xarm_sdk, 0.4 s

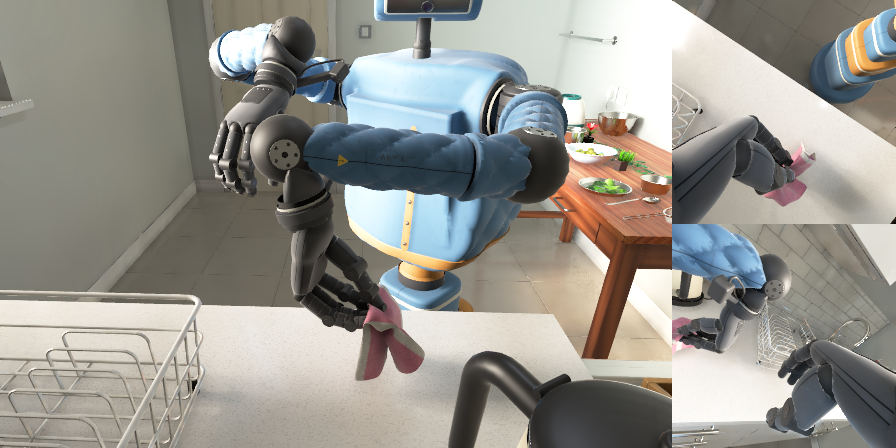R 554 100 1120, 10 6 -99, 95 30 12, 45, tips 17 16 124, 26 77 125, 6 78 125, -15 78 121. L 548 320 1012, -39 70 -59, -25 54 80, 0, tips 16 -38 124, 24 -51 125, 6 -50 125, -13 -47 121. Camera 889 635 1346, -60 -67 -43, -74 67 -1
right.set_servo_cartesian([553.9, 100.1, 1119.7, 173.3, -1.6, 107.9])
right.set_gripper_position(395)
right.move_thumb(17.0, 16.2, 123.5)
right.move_index(26.3, 77.2, 124.9)
right.move_middle(5.6, 77.5, 124.6)
right.move_ring(-15.3, 77.7, 121.2)
left.set_servo_cartesian([548.3, 319.8, 1012.2, 126.3, -2.3, -152.5])
left.set_gripper_position(0)
left.move_thumb(15.8, -38.2, 123.8)
left.move_index(23.8, -51.4, 125.2)
left.move_middle(5.6, -50.3, 124.7)
left.move_ring(-12.6, -47.2, 120.5)

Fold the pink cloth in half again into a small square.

right.set_servo_cartesian([553.9, 100.2, 1120.0, 173.3, -1.6, 107.9])
right.set_gripper_position(396)
right.move_thumb(16.9, 16.3, 123.5)
right.move_index(26.0, 77.9, 124.9)
right.move_middle(5.6, 77.5, 124.3)
right.move_ring(-14.9, 77.9, 121.2)
left.set_servo_cartesian([541.7, 330.0, 1015.8, 118.1, -2.5, -152.1])
left.move_thumb(20.3, -67.0, 110.3)
left.move_index(22.8, -33.2, 117.2)
left.move_middle(5.6, -41.5, 119.9)
left.move_ring(-13.1, -47.1, 120.5)
